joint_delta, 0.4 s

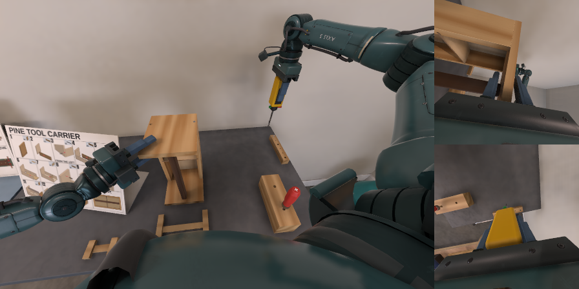R joints 115 61 -115 68 -78 93 -66, 502 -489 311, 0 0 -100, 94 -34 0, 42. L joints 82 48 -110 118 95 22 -111, 451 -6 291, 41 -91 0, 0 0 100, 32. Torso joints 482. Base. Head -26 45. Camera 103 -36 592, 64 -31 -70, -44 -90 0

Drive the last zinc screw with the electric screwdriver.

R427482501378504452397490 L500500500500499500500500 E500500
